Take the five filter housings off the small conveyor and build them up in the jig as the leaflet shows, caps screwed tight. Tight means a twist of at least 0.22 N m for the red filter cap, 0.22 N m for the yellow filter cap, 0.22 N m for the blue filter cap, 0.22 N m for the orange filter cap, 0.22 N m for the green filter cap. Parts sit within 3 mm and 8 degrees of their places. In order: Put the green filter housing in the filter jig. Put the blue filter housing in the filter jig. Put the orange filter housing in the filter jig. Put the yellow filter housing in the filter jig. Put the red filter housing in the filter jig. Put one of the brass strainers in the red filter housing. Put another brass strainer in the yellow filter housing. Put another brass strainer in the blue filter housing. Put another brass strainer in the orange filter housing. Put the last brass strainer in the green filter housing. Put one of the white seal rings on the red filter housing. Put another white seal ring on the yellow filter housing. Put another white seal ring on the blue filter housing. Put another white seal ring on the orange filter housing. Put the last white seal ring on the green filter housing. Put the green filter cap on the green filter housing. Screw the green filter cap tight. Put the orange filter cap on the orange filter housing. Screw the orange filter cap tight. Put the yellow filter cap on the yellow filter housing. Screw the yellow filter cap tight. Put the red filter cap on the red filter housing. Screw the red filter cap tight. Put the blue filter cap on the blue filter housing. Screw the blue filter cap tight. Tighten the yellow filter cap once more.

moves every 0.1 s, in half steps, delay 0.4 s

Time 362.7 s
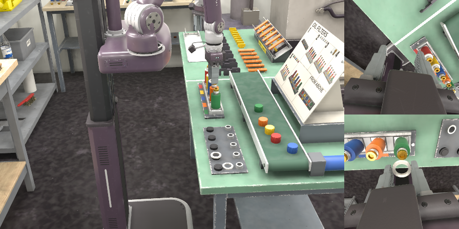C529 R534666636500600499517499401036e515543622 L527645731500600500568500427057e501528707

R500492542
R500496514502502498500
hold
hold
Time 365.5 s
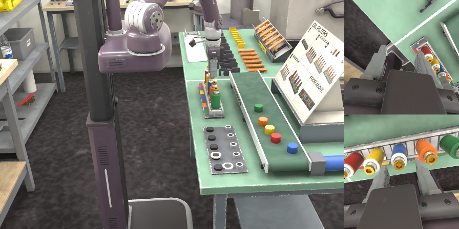C529 R535669658500600500506500400053e513551632 L527645731500600500568500427057e501528707

R492506364
R490510363
R490516365498504502500
R490522367498508502500
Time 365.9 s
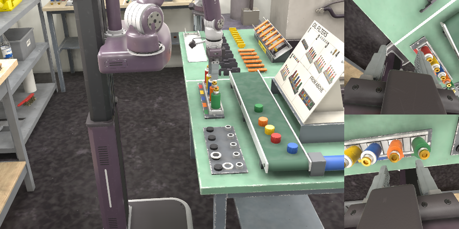C529 R534667635500600501511501401053e517544619 L527645731500600500568500427057e501528707

R491530370500512500500
R491538372500516500500
R493540370498518500500
R491540370498520500500
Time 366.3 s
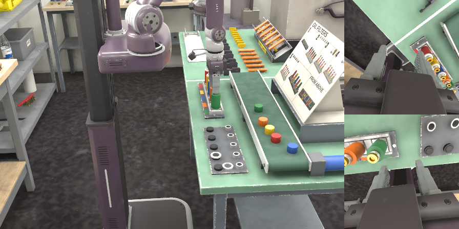C529 R532671603500600500508500400053e525544603 L527645731500600500568500427057e501528707

R493540372498522500500
R493542374498522500500
R493542374498520498500
R492540378496518497500
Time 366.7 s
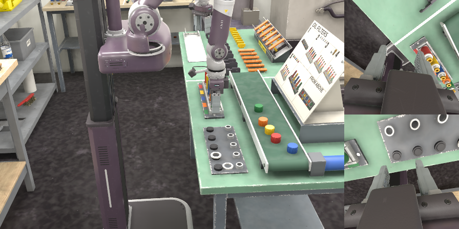C529 R532679579500600501496501400053e532552578 L527645731500600500568500427057e501528707

R494534396496514499500
R497526421498510500500
R498514455
hold
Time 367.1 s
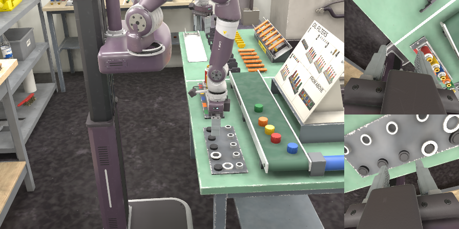C529 R530688552500600501482501402053e530561551 L527645731500600500568500427057e501528707

hold
R500498502498500500500
hold
hold
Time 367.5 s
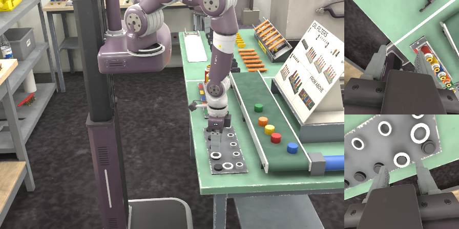C529 R529691541500600501478501402053e527564542 L527645731500600500568500427057e501528707

R496522497
R496544497
R496548499
R498536500
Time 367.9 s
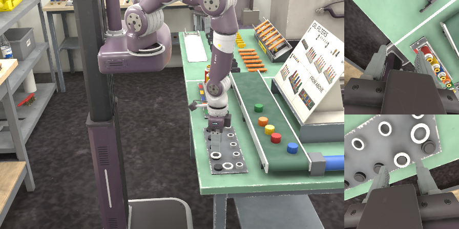C529 R530691542500600500478500402053e527564543 L527645731500600500568500427057e501528707

R498518500
hold
hold
R496498501500500500460
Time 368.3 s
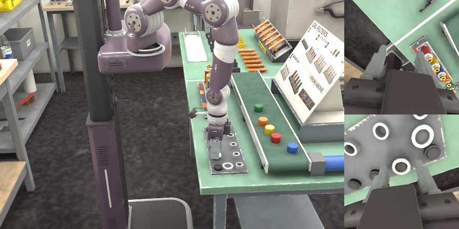C529 R529700541500600500478500402053e529573541 L527645731500600500568500427057e501528707

R498500500500500500460
R498500500500500500466
hold
R498496500
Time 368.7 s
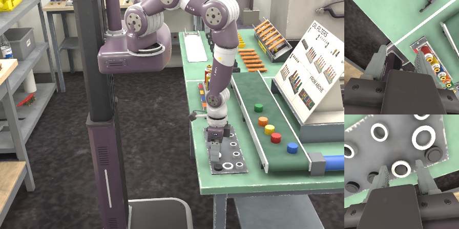C529 R529701541500600500478500402035e529574541 L527645731500600500568500427057e501528707

R498480500
R498460500
R500442500
R498434500
R498438500
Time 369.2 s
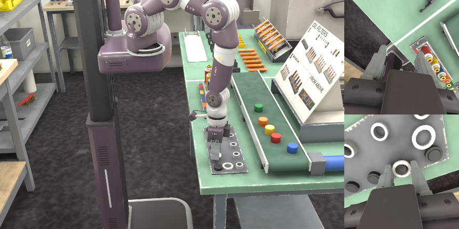C529 R529698541500600500478500402035e529573541 L527645731500600500568500427057e501528707

R500450500
R500472500
hold
hold
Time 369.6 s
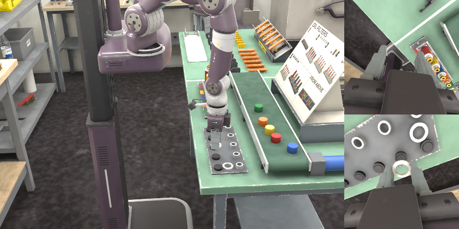C529 R529686542500600500478500402035e526560543 L527645731500600500568500427057e501528707

R498498500
R497496504
R498492528500498500500
R500488557500494500500
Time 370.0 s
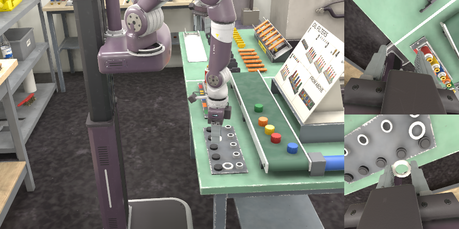C529 R529684542500600500478500402035e525557544 L527645731500600500568500427057e501528707

R503480585500490500500
R504476605500488500500
R504474618500484500500
R504474622502482498500
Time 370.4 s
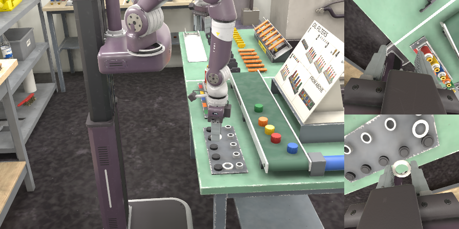C529 R530682550500600500481500402035e527555549 L527645731500600500568500427057e501528707

R504474620504480499500
R504474618504480501500
R506474618502482500500
R506474618502484500500e483476607 Le498500500
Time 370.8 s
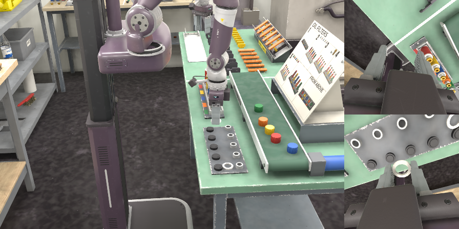C529 R531677571500600499490499400035e531550572 L527645731500600500568500427057e501528707

R506474618502486500500e483478599 Le498502500
R508474618502490500500e472480591 Le498502500
R508474618e459484577
R510472620e454488568
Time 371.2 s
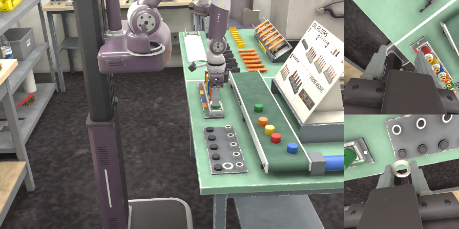C529 R533672597500600499503499400035e527545596 L527645731500600500568500427057e501528707

R508472622
R506474618502502500500
R505478600502506500500
R504484575502506500500
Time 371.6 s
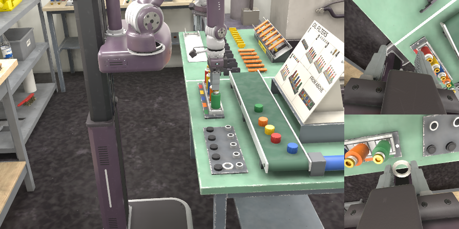C529 R534667623500600499507499400035e520542613 L527645731500600500568500427057e500528706

R503490541
hold
hold
hold
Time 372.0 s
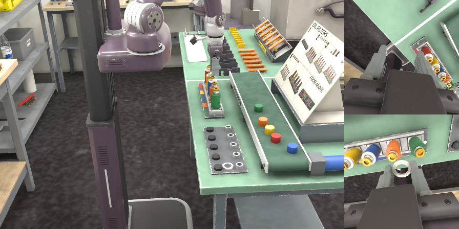C529 R535662644500600499505499400035e514542623 L527645731500600500568500427057e500528706

R498514498
R498530498
R498550498
R500560498
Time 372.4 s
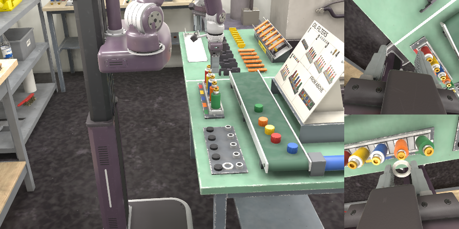C529 R536662645500600500504500400035e514542624 L527645731500600500568500427057e500528706

R499558496
R498546498
R498536498
R496528497
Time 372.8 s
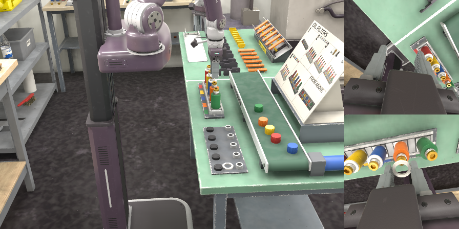C529 R536672646499600499504500400035e517550627 L527645731500600500568500427057e500528706

R496522497500500498500
hold
hold
R497504495
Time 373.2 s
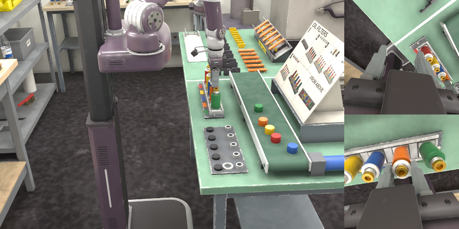C529 R536679646500600500504500400035e519556629 L527645731500600500568500427057e500528706

R497494495
R498474498
R498452498
R496438497
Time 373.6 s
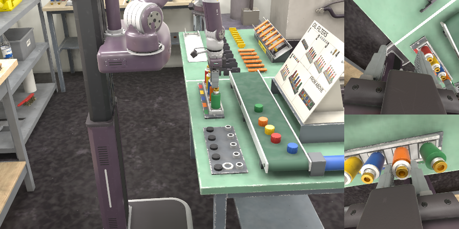C529 R536679646501600500504500400035e519556629 L527645731500600500568500427057e501528707

R496438497
R498446498
R498456498
R500474500
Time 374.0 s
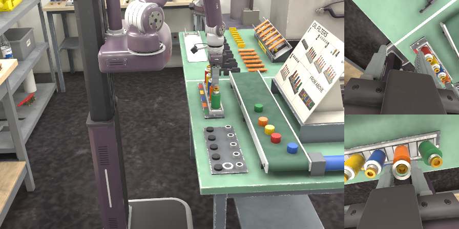C529 R536671646501600500504500400035e517549626 L527645731500600500568500427057e500528706

R498490498
hold
hold
hold
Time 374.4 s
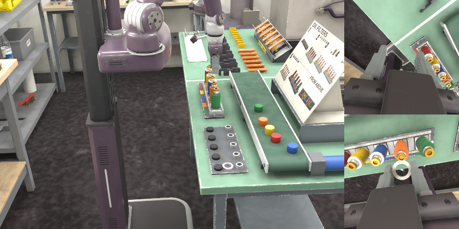C529 R536662646500600500504500400035e514542624 L527645731500600500568500427057e500528706

R524510499500506500500
R553524499500512500500
R579540499500516500500
R597550497500518498500
R605558498500518498500
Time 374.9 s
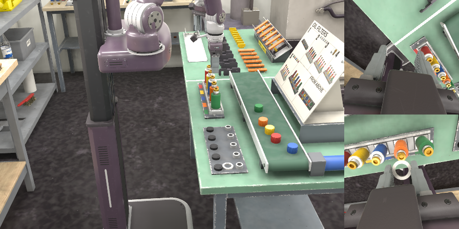C529 R538663646500600500503500400035e515543624 L527645731500600500568500427057e500528706

R603560498503516496500
R591560498503514496500
R575558498501512496500
R549550499
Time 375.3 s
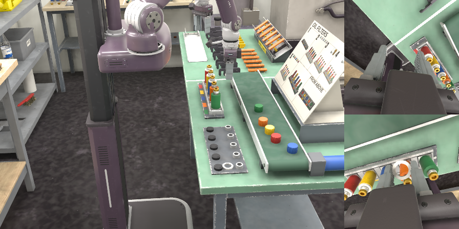C529 R557673645499600499490499400035e527557622 L527645731500600500568500427057e500528706

R524542499
R508530499502502498500
R500520498
hold
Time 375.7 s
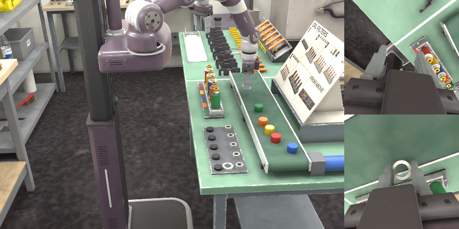C529 R574686645499600499482499402035e535575621 L527645731500600500568500427057e500528706

hold
hold
R498502498500500500518
hold
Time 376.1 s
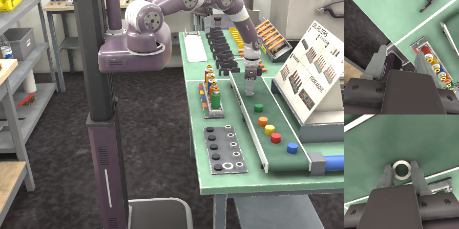C529 R574689645500600500482500402035e536579621 L527645731500600500568500427057e500528706

hold
hold
R496494497
R496482497
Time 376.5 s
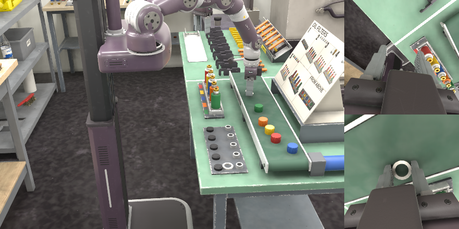C529 R574690645500600500482500402053e536580621 L527645731500600500568500427057e500528706

R498466498500498500500
R498452498500492500500
R498446498500486500500
R498450498500482500500
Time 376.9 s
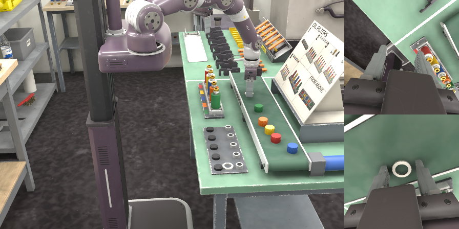C529 R574688645500600500482500402053e536578621 L527645731500600500568500427057e500528706

R498462498500480502500
R498478498500486502500
hold
hold
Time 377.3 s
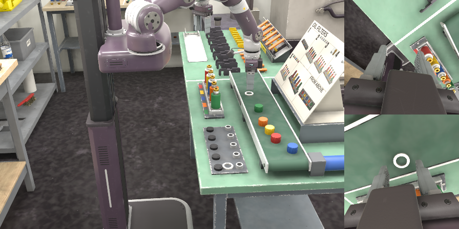C529 R574679645501600500490501400053e534570620 L527645731500600500568500427057e500528706

hold
R498518498
R498540498
R496554497
R498556498
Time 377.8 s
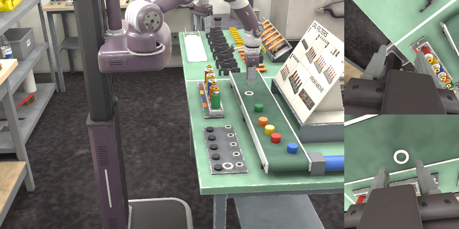C529 R574676645500600500497500400053e534568620 L527645731500600500568500427057e500528706

R498546498500500498500
R498532498
R496514499
R496504499500500500460
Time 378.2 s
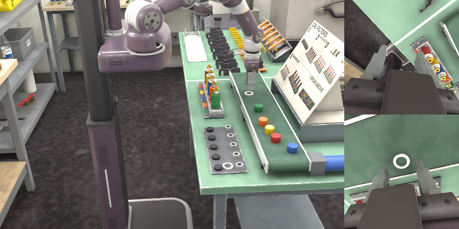C529 R574685645499600500496500400053e536577620 L527645731500600500568500427057e500528706

R496504497500500500460
R497504495500500500465
hold
R499500496
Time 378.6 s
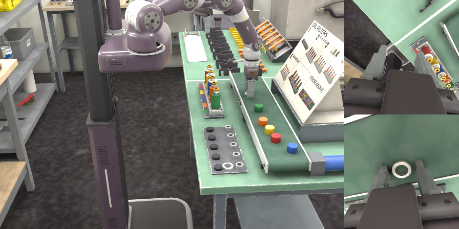C529 R574690645501600500496500400048e536581621 L527645731500600500568500427057e500528706

R499484496
R496464497
R490442499
R480430497
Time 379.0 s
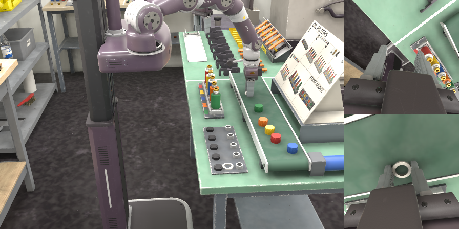C529 R574690645501600500496500400036e536580621 L527645731500600500568500427057e500528706

R458432498
R436440499500498502500
R409448498498496502500
R396454496498496502500
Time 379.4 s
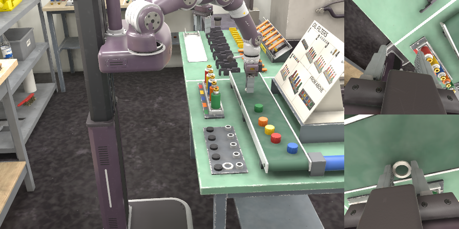C529 R573682645501600500496500400036e534570620 L527645731500600500568500427057e500528706

R389458497500494502500
R393462498500492502500
R410468496500494502500
R432474497500494502500
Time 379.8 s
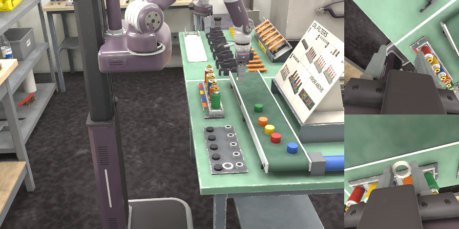C529 R559670646501600500498500400036e525554622 L527645731500600500568500427057e500528706

R460486497
R484494498
hold
hold
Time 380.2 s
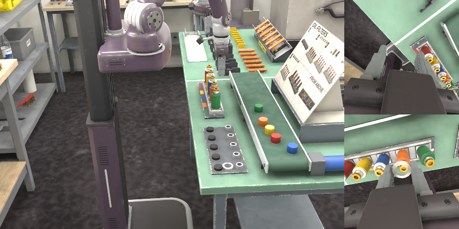C529 R537663646501600500503500400036e514543623 L527645731500600500568500427057e500528706

R498514498
R498530498
R498550498
R500560498
